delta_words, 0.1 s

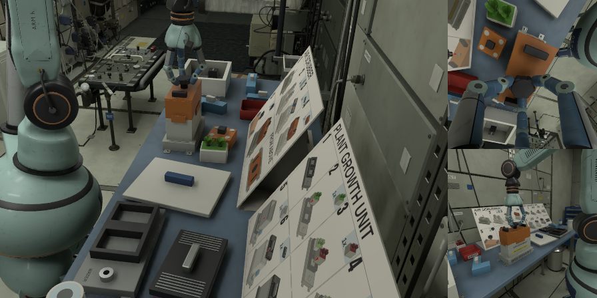R -96 391 1034, 1 100 0, -96 0 27, 33, tips 0 -24 146, 21 13 146, -21 11 146. Base. Camera 573, 2 51 86, 100 -3 0

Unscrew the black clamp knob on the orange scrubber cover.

R left 1 up 1 ccw 22 close 15t500520490i478484486m524487487 B500500500
